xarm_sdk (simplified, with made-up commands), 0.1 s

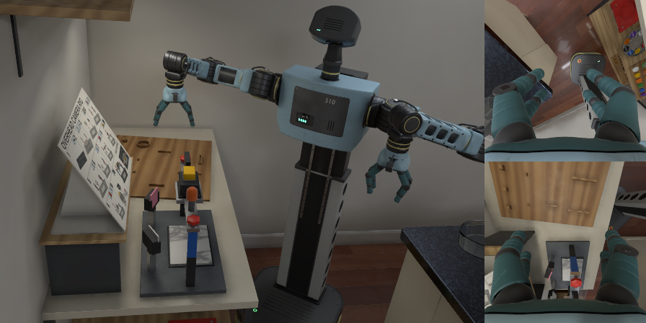R 280 -482 316, -4 -3 -100, -60 80 0, 112, tips 19 -66 131, 19 66 131, -19 66 131, -19 -66 131. L 361 300 335, 0 0 -100, 0 -100 0, 60, tips 19 38 131, 19 -38 131, -19 -37 131, -19 38 131. Base. Camera 1579 399 978, -81 -37 -46, -45 89 9
right.set_servo_cartesian([279.7, -481.7, 316.0, 179.9, -3.1, -143.0])
right.set_gripper_position(850)
right.move_thumb(18.6, -65.8, 131.5)
right.move_index(18.6, 65.9, 131.2)
right.move_middle(-18.6, 66.1, 131.3)
right.move_ring(-18.6, -65.8, 131.4)
left.set_servo_cartesian([361.2, 300.0, 335.0, 179.9, 0.0, 0.0])
left.set_gripper_position(458)
left.move_thumb(18.6, 38.4, 130.8)
left.move_index(18.6, -38.0, 131.0)
left.move_middle(-18.6, -37.4, 131.2)
left.move_ring(-18.6, 37.6, 131.0)
base.move(0.0, 0.0, 0.0)

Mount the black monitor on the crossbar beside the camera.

finish()
